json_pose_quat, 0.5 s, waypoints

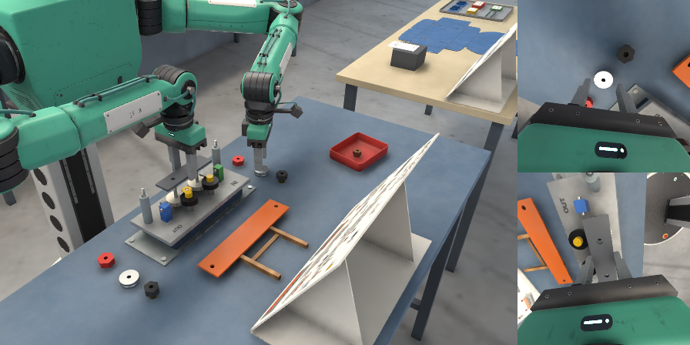R 462 -32 120, 1 0 -100, -100 0 -1, 38. L 509 197 44, 0 1 -100, 43 -90 0, 50. Base. Camera 1103 -624 713, -48 66 -57, 81 59 -1
{"right": {"position": [0.462, -0.032, 0.120], "rotation": [0.002, -0.709, 0.706, -0.004], "gripper": 0.038}, "left": {"position": [0.509, 0.197, 0.044], "rotation": [0.003, -0.975, -0.222, -0.002], "gripper": 0.050}, "base": [0.000, 0.000, 0.000]}

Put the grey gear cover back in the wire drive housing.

{"right": {"position": [0.463, -0.032, 0.113], "rotation": [0.001, -0.709, 0.705, -0.003], "gripper": 0.026}}
